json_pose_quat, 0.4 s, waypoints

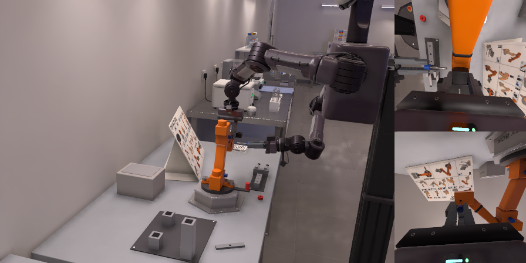R 429 -97 991, 99 9 -14, -9 100 0, 15. L 529 -92 1031, 1 -5 -100, 100 9 0, 35. Base. Camera 98 1473 1525, 34 -90 -29, -93 -36 4
{"right": {"position": [0.429, -0.097, 0.991], "rotation": [0.656, -0.034, 0.754, 0.030], "gripper": 0.015}, "left": {"position": [0.529, -0.092, 1.031], "rotation": [0.020, 0.675, 0.738, -0.016], "gripper": 0.035}, "base": [0.000, 0.000, 0.000]}

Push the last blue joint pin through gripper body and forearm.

{"right": {"gripper": 0.000}, "left": {"position": [0.529, -0.091, 1.020], "rotation": [0.022, 0.675, 0.737, -0.016], "gripper": 0.000}}
